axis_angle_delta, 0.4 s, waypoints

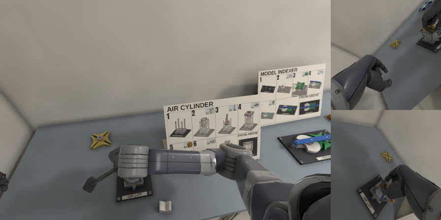R 424 35 129, -1 1 -100, 95 32 -1, 0, tips 14 37 124, 17 59 125, 6 44 68, -10 40 60, -21 40 54. L 397 334 232, 0 0 -100, -94 34 -1, 12, tips 15 -28 124, 15 -66 125, 7 -44 74, -10 -40 66, -21 -39 60. Base. Head -18 42. Camera 112 -24 672, 71 -23 -67, -31 -95 0

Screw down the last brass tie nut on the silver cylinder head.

right position: 0.1 0.1 0.1; rotation: -0.01 -0.01 -1.00 35.9; thumb: 0.5 1.9 -0.7; index: 0.1 -1.7 -0.7; middle: 0.0 0.0 -0.4; ring: 0.0 0.1 -0.3; little: 0.0 0.1 -0.2
left position: 0.0 0.0 0.0; gripper: 1.1; thumb: 0.0 0.0 0.0; index: 0.0 0.0 0.0; middle: 0.0 0.1 0.0; ring: 0.0 0.0 0.0; little: 0.1 0.0 -0.1
base: 0.0 0.0 0.0
head: 0.1 0.0
